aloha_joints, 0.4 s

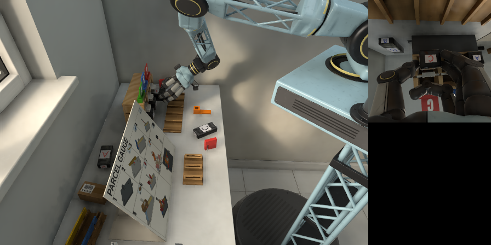R joints -38 77 -40 109 -44 -80 -48, 744 218 123, 44 68 -59, -78 62 13, 48, tips 0 -36 176, 30 34 180, 0 36 182, -30 -25 119. Torso joints 729. Base. Camera -110 814 840, 57 -48 -67, -65 -76 0
[-0.657, 1.351, -0.703, 1.898, -0.772, -1.392, -0.846, 0.32, 0.000, -0.036, 0.176, 0.030, 0.034, 0.180, 0.000, 0.036, 0.182, -0.030, -0.025, 0.119, 0.729, 0.000, 0.000, 0.000]

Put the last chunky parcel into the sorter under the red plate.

[-0.664, 1.350, -0.697, 1.858, -0.770, -1.355, -0.820, 0.22, 0.000, -0.016, 0.170, 0.030, 0.017, 0.175, 0.000, 0.019, 0.178, -0.030, -0.025, 0.119, 0.729, 0.000, 0.000, 0.000]
